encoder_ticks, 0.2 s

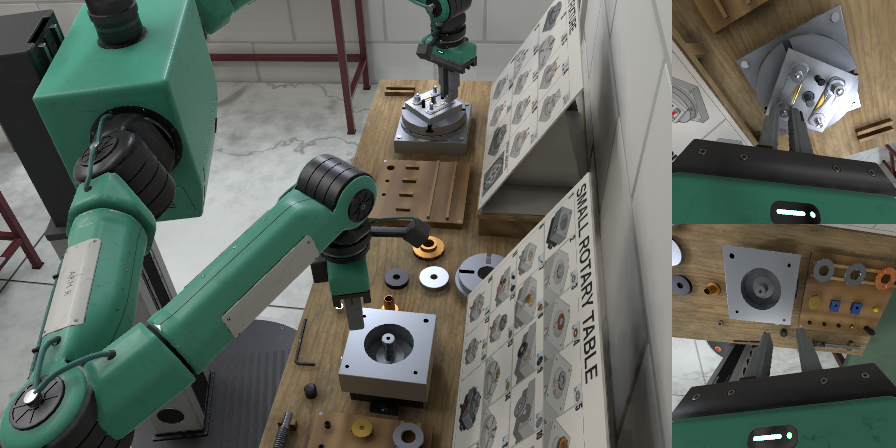R joints 108 90 -94 131 -81 100 -139, 377 -421 204, 0 0 -100, 3 -100 0, 30. L joints 97 44 -103 97 -86 81 -88, 612 238 108, 0 0 -100, -64 77 0, 12. Torso joints 638. Base. Camera 410 -1024 906, -5 74 -67, 99 -4 -12
3275,3068,980,3539,1129,3190,462,30,3153,2553,878,3155,1068,2973,1044,12,638,0,0,2048

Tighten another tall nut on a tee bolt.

3275,3067,980,3539,1130,3190,462,30,3145,2553,884,3155,1063,2974,885,0,637,0,0,2048
